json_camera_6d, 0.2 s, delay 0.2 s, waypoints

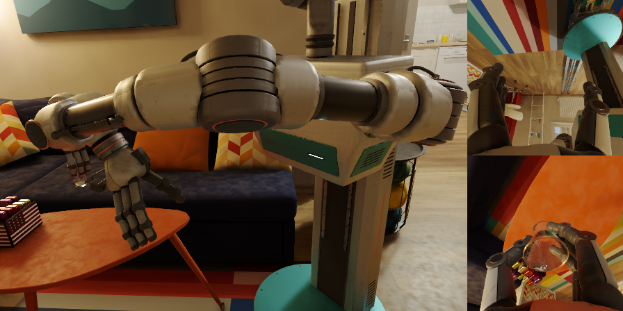R -549 57 1088, 5 93 35, 67 23 -70, 34, tips 0 -27 144, 23 11 145, 0 24 148, -23 14 146. L -141 117 602, 55 82 15, 28 -35 89, 126, tips 0 76 145, 23 -74 147, 0 -74 147, -23 -74 147. Base. Camera 1109, -5 -94 -35
{"right": {"position": [-0.549, 0.057, 1.088], "rotation": [0.738, -0.273, 0.618, 0.673, 0.229, -0.703], "gripper": 0.034, "thumb": [0.000, -0.027, 0.144], "index": [0.023, 0.011, 0.145], "middle": [0.000, 0.024, 0.148], "ring": [-0.023, 0.014, 0.146]}, "left": {"position": [-0.141, 0.117, 0.602], "rotation": [-0.783, 0.452, 0.427, 0.283, -0.351, 0.892], "gripper": 0.126, "thumb": [0.000, 0.076, 0.145], "index": [0.023, -0.074, 0.147], "middle": [0.000, -0.074, 0.147], "ring": [-0.023, -0.074, 0.147]}, "base": [0.000, 0.000, 0.000]}

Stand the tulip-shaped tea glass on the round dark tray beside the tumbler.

{"right": {"position": [-0.549, 0.055, 1.087], "rotation": [0.743, -0.269, 0.613, 0.668, 0.229, -0.708], "gripper": 0.019, "thumb": [0.000, -0.014, 0.141], "index": [0.023, 0.010, 0.144], "middle": [0.000, 0.007, 0.143], "ring": [-0.023, 0.010, 0.143]}, "left": {"position": [-0.141, 0.116, 0.602], "rotation": [-0.787, 0.450, 0.422, 0.280, -0.350, 0.894], "gripper": 0.126, "thumb": [0.000, 0.076, 0.145], "index": [0.023, -0.074, 0.147], "middle": [0.000, -0.074, 0.147], "ring": [-0.023, -0.074, 0.147]}, "base": [-0.061, 0.050, -0.173]}
